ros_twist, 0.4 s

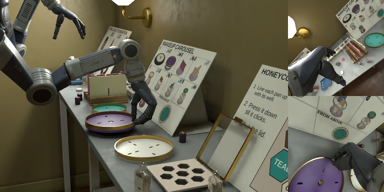R 555 -79 39, -39 8 -92, 90 -19 -40, 0, tips 15 40 124, 21 54 125, 4 53 125, -13 48 121, -27 50 109. L 357 400 272, 0 0 -100, -100 0 0, 96, tips 15 12 123, 21 -106 124, 4 -106 125, -13 -107 122, -28 -104 102. Base. Camera 317 -1242 431, 21 94 -25, 98 -22 0

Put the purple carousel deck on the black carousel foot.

right_twist: {linear: {x: 0.000, y: 0.000, z: 0.000}, angular: {x: 0.00, y: 0.00, z: 0.00}}
right_gripper: {position: 0.003}
right_thumb: {thumb_x: -0.003, thumb_y: -0.045, thumb_z: 0.015}
right_index: {index_x: 0.002, index_y: 0.031, index_z: 0.009}
right_middle: {middle_x: -0.001, middle_y: 0.021, middle_z: 0.006}
right_ring: {ring_x: 0.000, ring_y: 0.009, ring_z: 0.001}
right_little: {little_x: 0.000, little_y: 0.009, little_z: 0.000}
left_twist: {linear: {x: 0.000, y: 0.000, z: 0.000}, angular: {x: 0.00, y: 0.00, z: 0.00}}
left_gripper: {position: 0.068}
left_thumb: {thumb_x: 0.000, thumb_y: -0.043, thumb_z: 0.002}
left_index: {index_x: 0.000, index_y: 0.045, index_z: 0.002}
left_middle: {middle_x: 0.000, middle_y: 0.043, middle_z: 0.000}
left_ring: {ring_x: 0.000, ring_y: 0.044, ring_z: 0.000}
left_little: {little_x: 0.002, little_y: 0.033, little_z: 0.014}
cmd_vel: {linear: {x: 0.000, y: 0.000}, angular: {z: 0.000}}
